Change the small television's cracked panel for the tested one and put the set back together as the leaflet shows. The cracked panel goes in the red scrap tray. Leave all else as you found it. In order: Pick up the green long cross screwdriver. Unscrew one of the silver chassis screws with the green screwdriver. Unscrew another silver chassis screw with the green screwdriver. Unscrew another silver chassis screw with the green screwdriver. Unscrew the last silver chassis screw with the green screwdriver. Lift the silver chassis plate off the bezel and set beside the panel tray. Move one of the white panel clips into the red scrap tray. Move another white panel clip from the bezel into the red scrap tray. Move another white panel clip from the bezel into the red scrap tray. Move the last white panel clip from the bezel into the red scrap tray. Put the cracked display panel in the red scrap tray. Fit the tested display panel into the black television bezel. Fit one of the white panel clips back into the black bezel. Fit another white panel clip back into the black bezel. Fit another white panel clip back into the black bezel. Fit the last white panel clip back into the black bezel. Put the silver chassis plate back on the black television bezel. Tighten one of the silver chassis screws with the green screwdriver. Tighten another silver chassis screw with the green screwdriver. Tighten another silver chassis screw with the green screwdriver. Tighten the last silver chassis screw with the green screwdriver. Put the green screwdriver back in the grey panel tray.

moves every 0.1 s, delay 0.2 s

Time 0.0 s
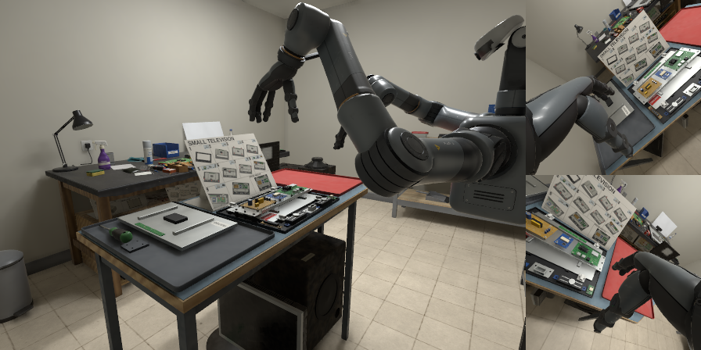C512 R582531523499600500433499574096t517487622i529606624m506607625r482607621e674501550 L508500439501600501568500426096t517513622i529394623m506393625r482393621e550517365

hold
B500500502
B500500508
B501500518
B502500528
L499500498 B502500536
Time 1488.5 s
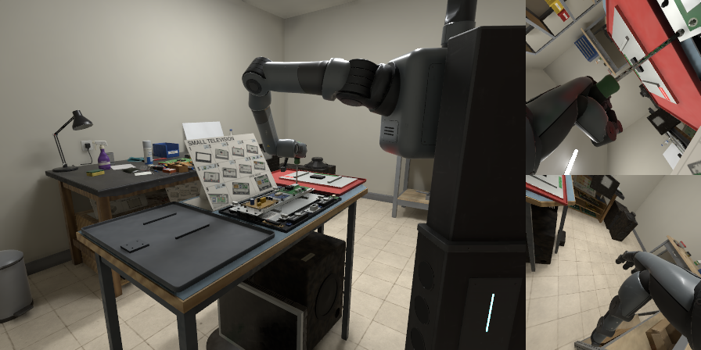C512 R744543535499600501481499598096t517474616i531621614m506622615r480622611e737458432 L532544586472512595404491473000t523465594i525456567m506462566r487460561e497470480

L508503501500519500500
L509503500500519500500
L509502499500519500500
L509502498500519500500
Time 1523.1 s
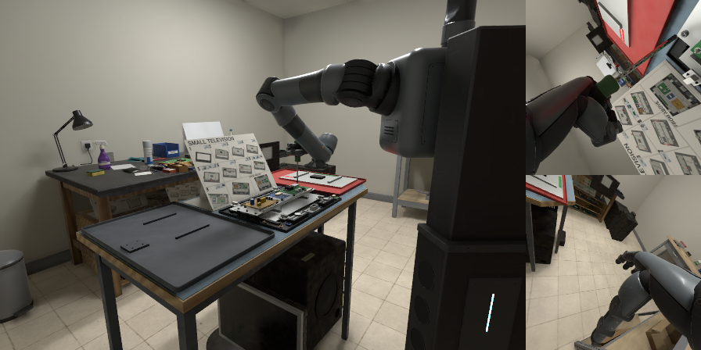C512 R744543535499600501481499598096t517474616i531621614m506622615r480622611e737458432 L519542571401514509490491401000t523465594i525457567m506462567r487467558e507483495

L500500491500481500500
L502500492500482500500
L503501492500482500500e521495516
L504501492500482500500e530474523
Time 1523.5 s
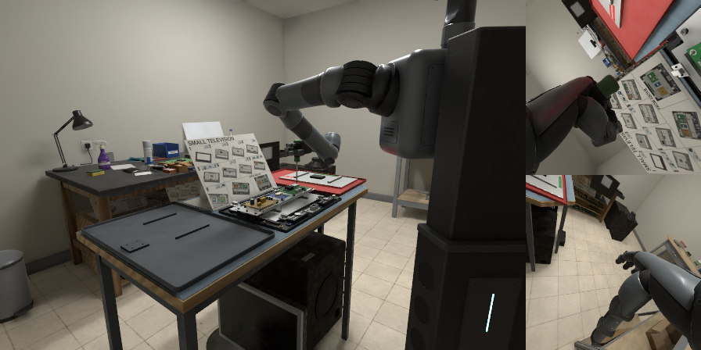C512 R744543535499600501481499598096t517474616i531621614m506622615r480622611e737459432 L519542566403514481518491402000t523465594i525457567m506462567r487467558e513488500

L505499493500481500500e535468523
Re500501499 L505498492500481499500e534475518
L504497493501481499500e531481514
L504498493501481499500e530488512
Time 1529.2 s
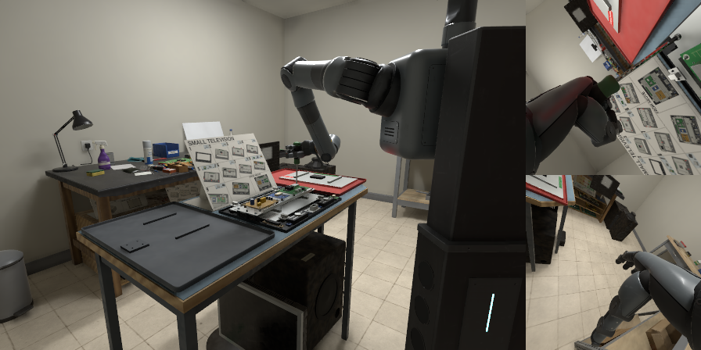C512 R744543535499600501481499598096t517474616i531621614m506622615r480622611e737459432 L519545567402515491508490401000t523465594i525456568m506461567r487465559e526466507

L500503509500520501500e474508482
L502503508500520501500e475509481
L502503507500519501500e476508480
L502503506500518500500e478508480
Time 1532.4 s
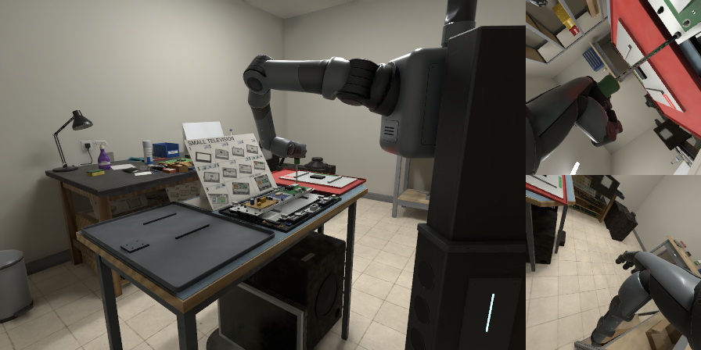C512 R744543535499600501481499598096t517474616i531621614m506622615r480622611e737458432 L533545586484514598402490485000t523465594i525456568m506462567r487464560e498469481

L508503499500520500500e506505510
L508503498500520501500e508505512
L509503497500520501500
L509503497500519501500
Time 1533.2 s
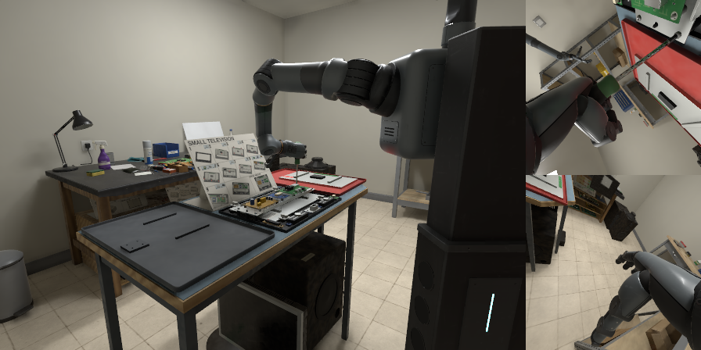C512 R744543535499600501481499598096t517474616i531621614m506622615r480622611e737459432 L543545585539514591409490541000t523465594i525456568m506463567r487464560e505470492

hold
hold
hold
hold
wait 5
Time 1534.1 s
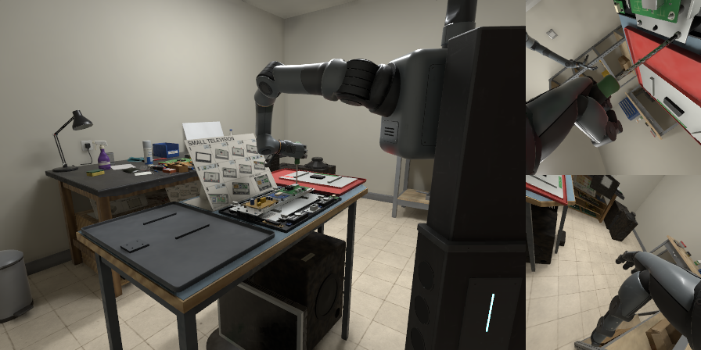C512 R744543535499600501481499598096t517474616i531621614m506622615r480622611e737459432 L544545585546514587413490548000t523465594i525456568m506463567r487464560e507471494

hold
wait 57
L499500500500499501500
L500497500500498501500
L500494501500498500500
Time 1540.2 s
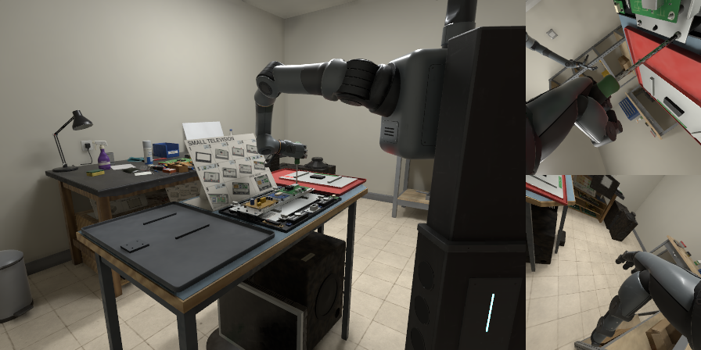C512 R744543535499600501481499598096t517474616i531621614m506622615r480622611e737459432 L544545585546514587413490548000t523465594i525456568m506463567r487464560e507471494

L500493501500497500500
L497494502500491500500
L494497503500485500500
L492498503500482500500
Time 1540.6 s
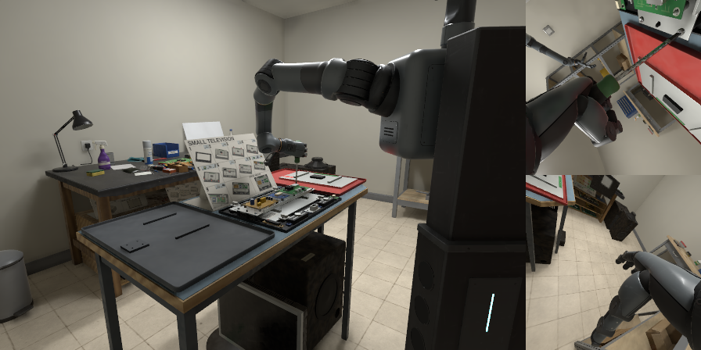C512 R744543536499600501481499598096t517474616i531621614m506622615r480622611e737459432 L544543585543515589411490545000t523465594i525456567m506463567r487464560e506469492

L491499503500482501500
L491500502500482500500
L491500501500482500500
L490500500500481500500
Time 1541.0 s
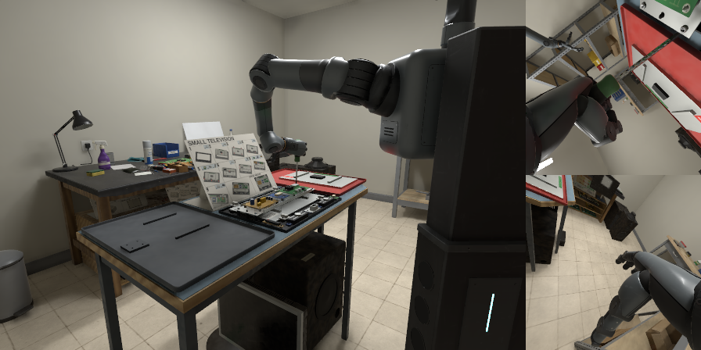C512 R744543535499600501481499598096t517474616i531621614m506622615r480622611e737459432 L540542587519514597403489521000t523465594i525456567m506463567r487464560e501467486

L490499499500482500500
L491499498500482500500
L492499498500482500500
L492500498500482500500
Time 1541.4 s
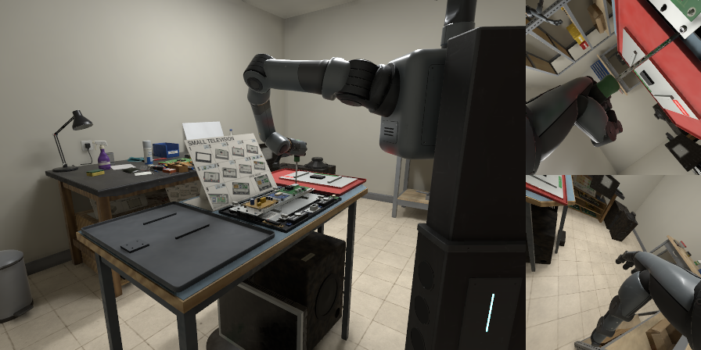C512 R744543536499600501481499598096t517474616i531621614m506622615r480622611e737459432 L535542587492514599401489493000t523465594i525456567m506463567r487464560e497468479

L492500497500482500500e497507496
L492500497501481500500e499505500
L492500497501481500500
L492500496500481500500
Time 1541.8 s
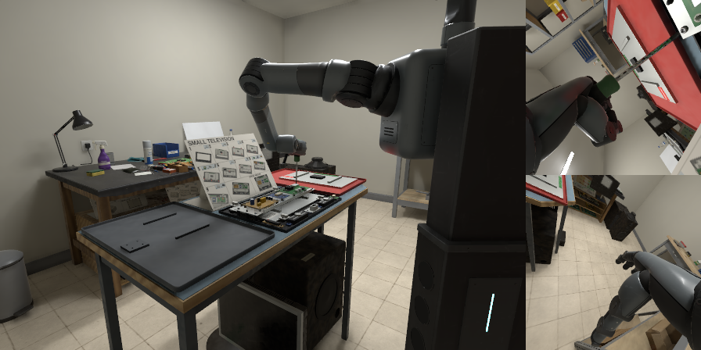C512 R744543535499600501481499598096t517474616i531621614m506622615r480622611e737459432 L530542586465515593406489467000t523465594i525456567m506463567r487464560e494472476

L493500495500481500500
L494501495501481500500
L494501494501481500500
L494500494500481500500
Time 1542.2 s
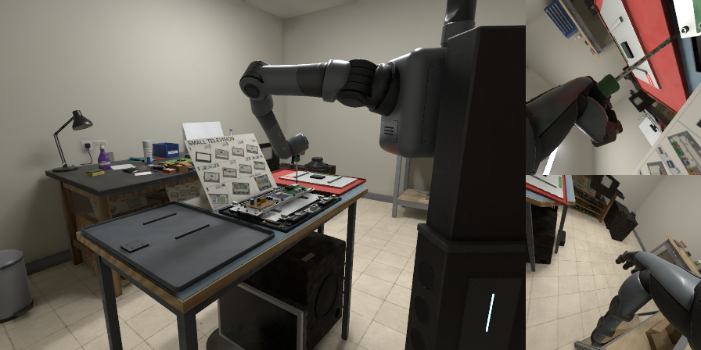C512 R744543535499600501481499598096t517474616i531621614m506622615r480622611e737458432 L526542584441515579419489442000t523465594i525456567m506463567r487463560e495474477

L494498493500481500500e508503513
L495498493501481501500e510503516
L497498494501482501500
L499499497501489500500
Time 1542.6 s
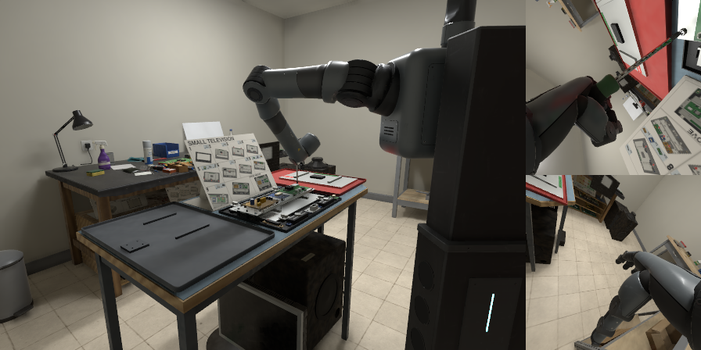C512 R744543535499600501481499598096t517474616i531621614m506622615r480622611e737459432 L522543580421516560439489422000t523465594i525456567m506463567r487463560e497476482

hold
L500499500500499500500
hold
hold
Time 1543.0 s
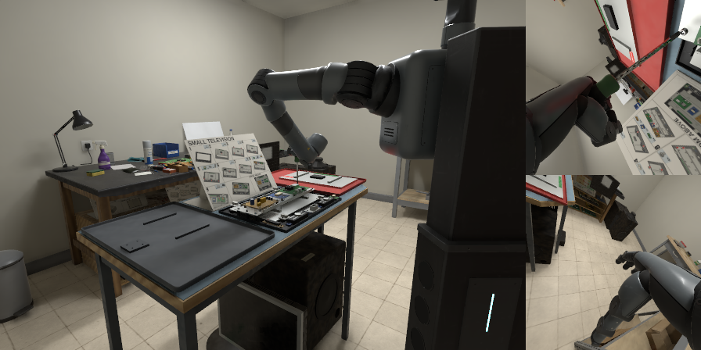C512 R744543536499600501481499598096t517474616i531621614m506622615r480622611e737459432 L521543578412515546452489413000t523465594i525457567m506463567r487463560e500478486

L500499500
hold
L499499498500496500500
L497499495500488500500
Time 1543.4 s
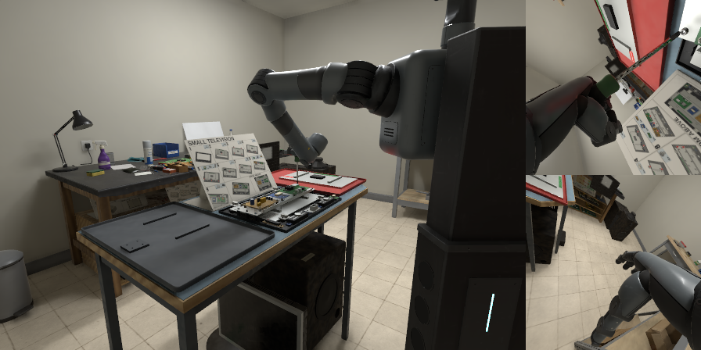C512 R744543535499600501481499598096t517474616i531621614m506622615r480622611e737459432 L521542578412515546453489413000t523465594i525457567m506463567r487463560e500478486

L497499492500483500500
L498499492500482500500
L498500491500481500500
L498500491500481500500
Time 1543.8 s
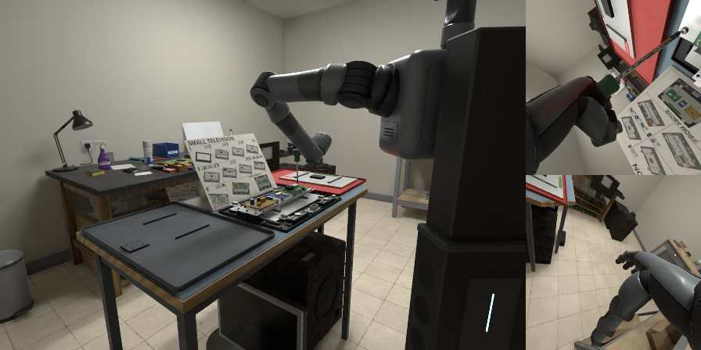C512 R744543535499600501481499598096t517474616i531621614m506622615r480622611e737459432 L519542575405515529469489406000t523465594i525457567m506463567r487463560e502480489

L498500491500481500500
L498500490500481500500e514508513
L500500490500481500500e515508513
L501500491501481500500e515508513
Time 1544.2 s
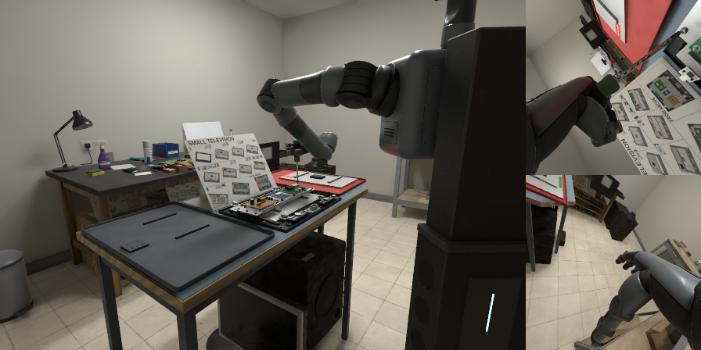C512 R744543535499600501481499598096t517474616i531621614m506622615r480622611e737459432 L518542570401515502497489401000t523465594i525457567m506463567r487463560e507484495

L502501492500481500500
L502499492500482500500
L503500492500482499500e521492516
L503500492500482499500e529473522
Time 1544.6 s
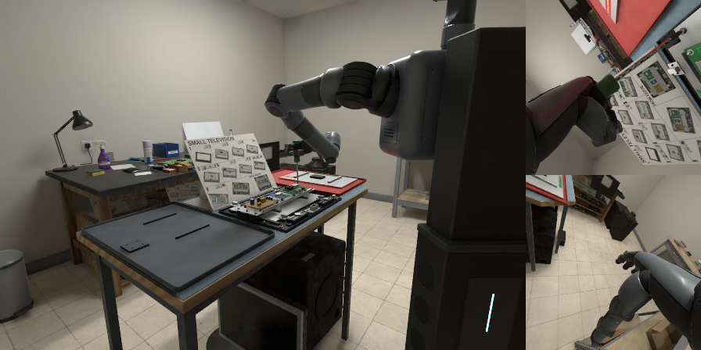C512 R744543535499600501481499598096t517474616i531621614m506622615r480622611e737459432 L519542565405515474525489404000t523465594i525457567m506463567r487463560e514488500

L504498493500481500500e533470522
Re500502499 L504499492500481500500e532477518
L505499493501481500500e531483514
L505499493501482500500e530489512
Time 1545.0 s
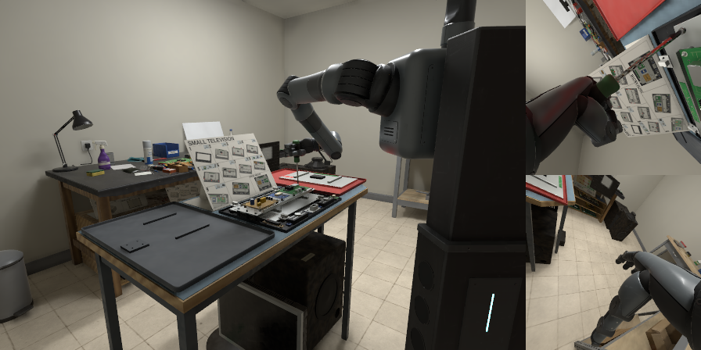C512 R744543535499600501481499598096t517474616i531621614m506622615r480622611e737458432 L521543560416514448550489414000t523465594i525457567m506463566r487463561e525481508

L505500493501482499500e528493510
L506499494500481499500e528496508
L507499495500481499500e529500508
L507500496500482500500e529503506
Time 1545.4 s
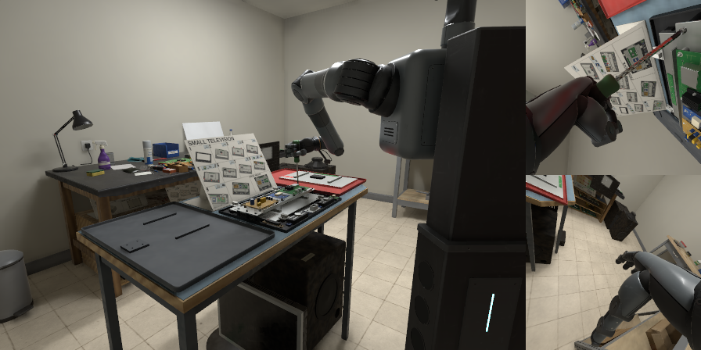C512 R744543535499600501481499598096t517474616i531621614m506622615r480622611e737459432 L524543556433514427572489432000t523465594i525457567m506463566r487463561e538475513

L506500496501484500500e526504505
L505501496501486499500e523504503
L504500497500489499500e519506503
L503499498500492500500e515506502
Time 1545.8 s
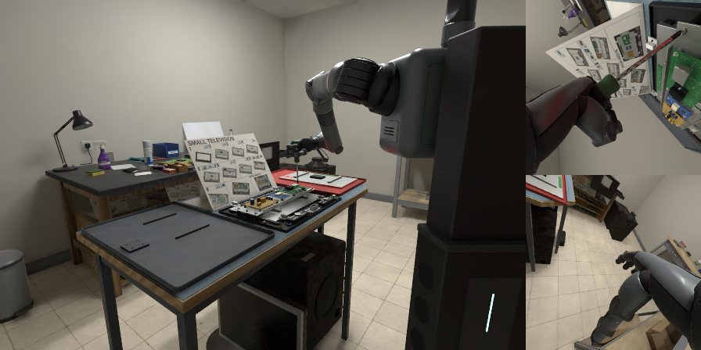C512 R744543536499600501481499598096t517474616i531621614m506622615r480622611e737458432 L528543554454514412588490453000t523465594i525457567m506463566r487463561e550476516

L502500499501495500500e510504501
Re500500500
hold
L499500500500500500500
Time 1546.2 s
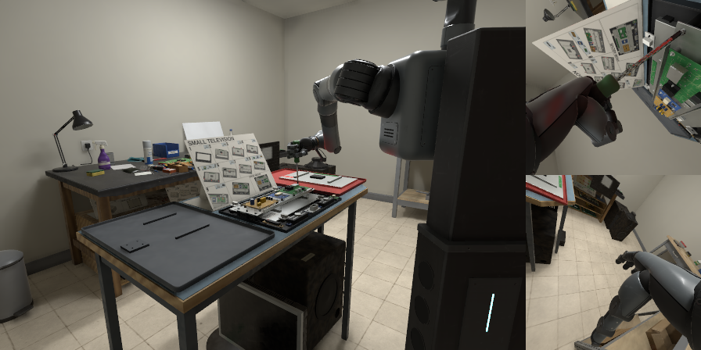C512 R744543535499600501481499598096t517474616i531621614m506622615r480622611e737459432 L529543553464515408592489463000t523465594i525457567m506463566r487463561e557479517

hold
hold
L501499499499500502500
L502499499499500504500e511504500
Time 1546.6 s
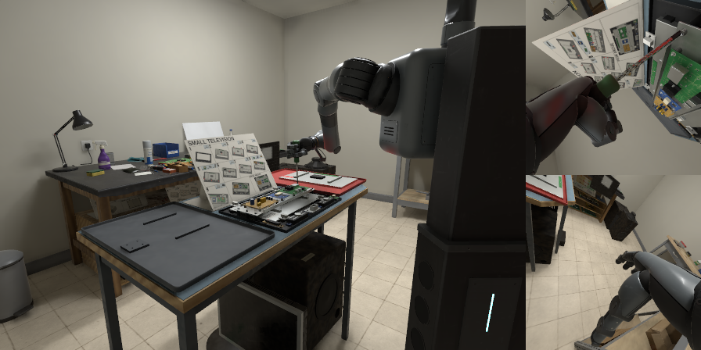C512 R744543535499600501481499598096t517474616i531621614m506622615r480622611e737458432 L529543553464515408592489463000t523465594i525457567m506463566r487463561e557479517

L502499500499500503500e513504500
L502499500500500502500e508503501
L501500499500500501500
hold
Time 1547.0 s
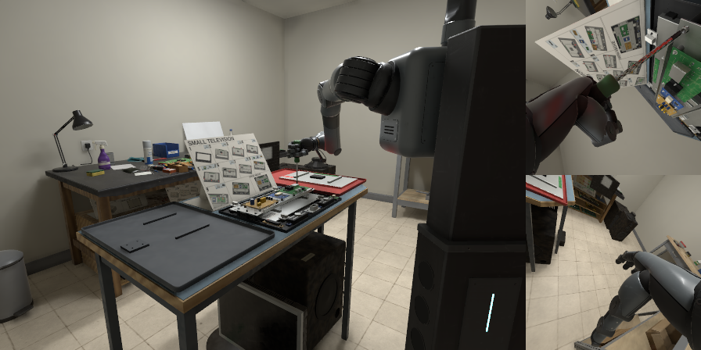C512 R744543535499600501481499598096t517474616i531621614m506622615r480622611e737458432 L530542553464512407593492463000t523465594i525457567m506463566r487463561e561480517

L499499500
hold
hold
L498501499
L497502498501500499500
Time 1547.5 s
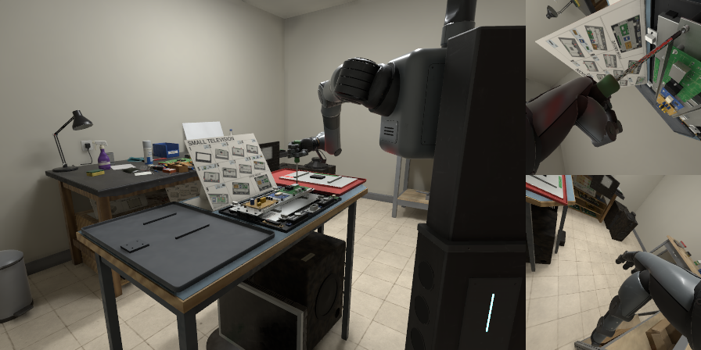C512 R744543535499600501481499598096t517474616i531621614m506622615r480622611e737458432 L530542553464511407593493463000t523465594i525457567m506463566r487463561e561481517

L497502498e493497500
L499502499e494501500
Re500498501 L499503500
L500503500
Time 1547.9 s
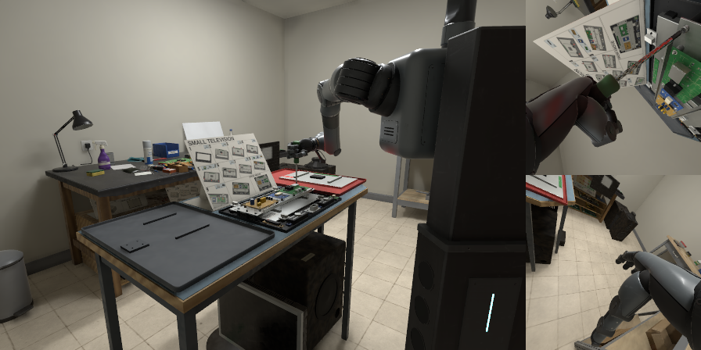C512 R744543536499600501481499598096t517474616i531621614m506622615r480622611e737459432 L529543552464512408593492463000t523465594i525457567m506463566r487463561e560480517

hold
hold
hold
hold
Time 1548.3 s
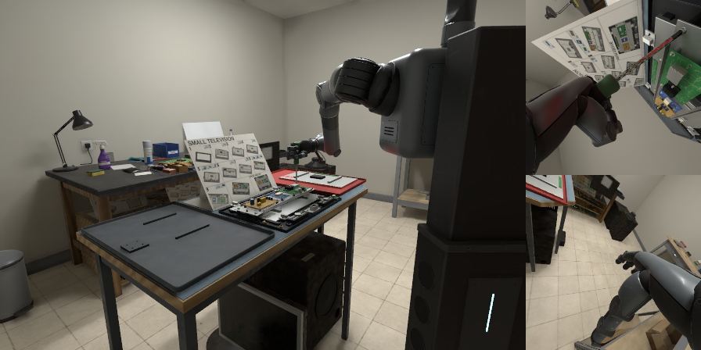C512 R744543536499600501481499598096t517474616i531621614m506622615r480622611e737458432 L529544552464512408593493463000t523465594i525457567m506463566r487463561e559481517

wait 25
L500501500
L499502499500501500500
L498503499500503500500
L497502501500505500500e494495500
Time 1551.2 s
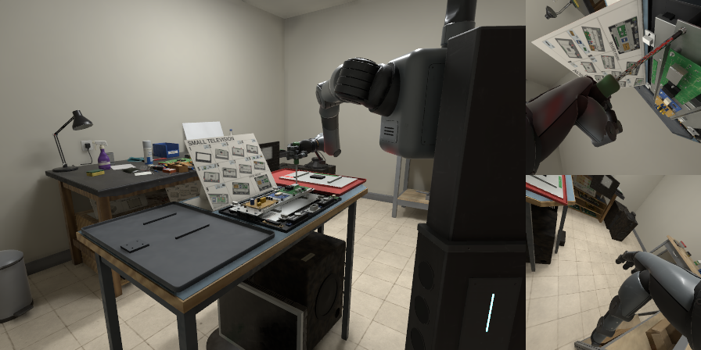C512 R744543535499600501481499598096t517474616i531621614m506622615r480622611e737458432 L529544552464512408593493463000t523465594i525457567m506463566r487463561e559481517

L497502502499507500500e492494500
L496502503499509500500e493493500
L496502503499511500500
L496502502499511501500
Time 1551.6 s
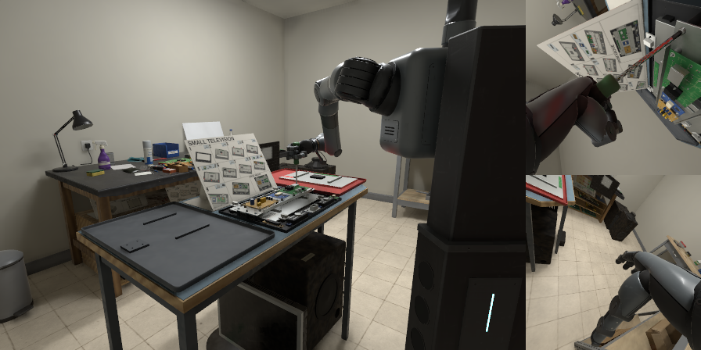C512 R744543535499600501481499598096t517474616i531621614m506622615r480622611e737458432 L528545552458513410590493456000t523465594i525457567m506463566r487463561e557478517

L495501503499512501500
L495501504499513500500
L494501505499515500500
L494502505499518501500e488488498
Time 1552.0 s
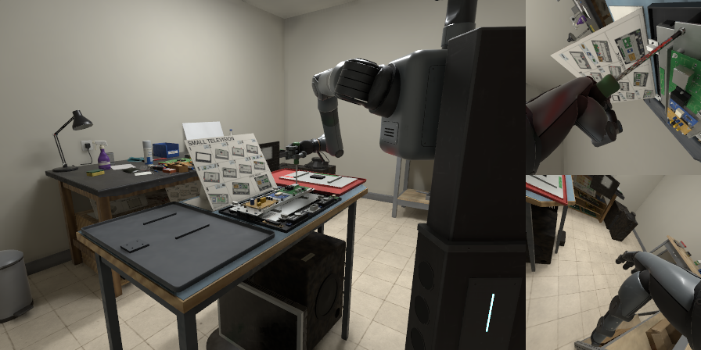C512 R744543535499600501481499598096t517474616i531621614m506622615r480622611e737459432 L525545554443513419581493442000t523465594i525457567m506463566r487463561e555473516

L495502506499519501500e482491497
L495502507499518500500e482492496
L495502507499518500500e482493496
L496502506499518501500e482494496
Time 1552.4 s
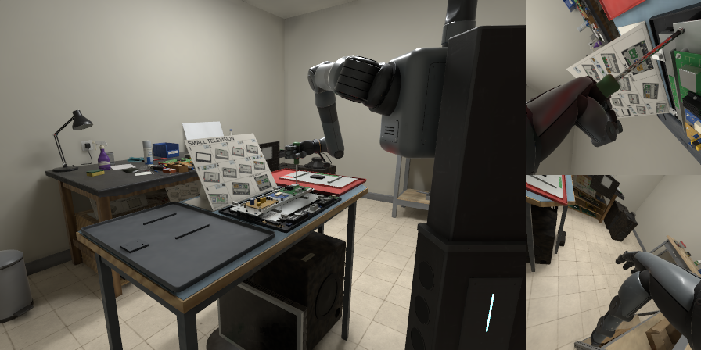C512 R744543535499600501481499598096t517474616i531621614m506622615r480622611e737458432 L522544557425513435564493424000t523465594i525457567m506463566r487463561e550467515

L498503506499517500500e482497496
L499503505499514500500e483500496
L499503502e490502497
L499503501499503501500
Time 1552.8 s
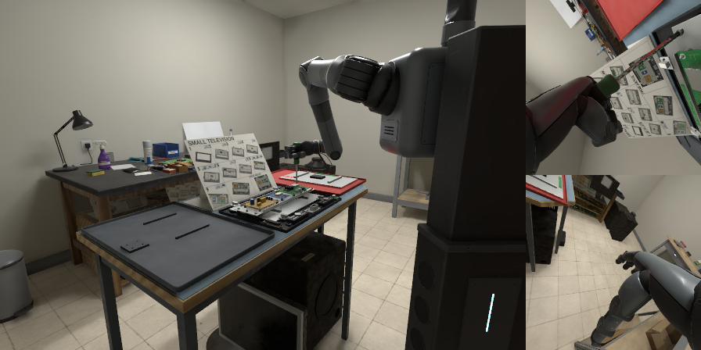C512 R744543535499600501481499598096t517474616i531621614m506622615r480622611e737458432 L520545561411513457542493410000t523465594i525457567m506463566r487463560e542464513

hold
L500503500498500501500
L500503500
hold
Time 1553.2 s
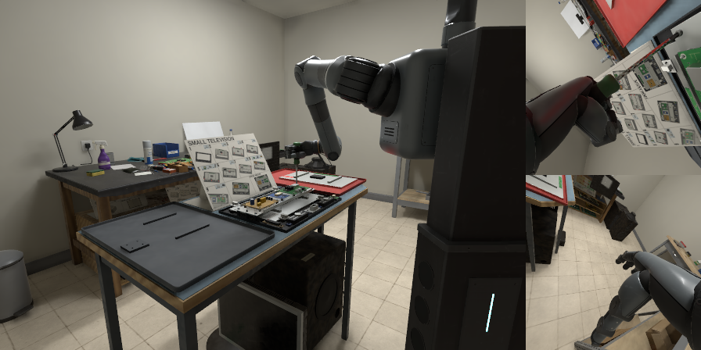C512 R744543535499600501481499598096t517474616i531621614m506622615r480622611e737459432 L520545562408514463536494407000t523465594i525456567m506463566r487463560e539464512

L500503501499502501500
L498502504499508501500e493500498
L497502507499514501500e484499495
L497502508499518501500e480499493
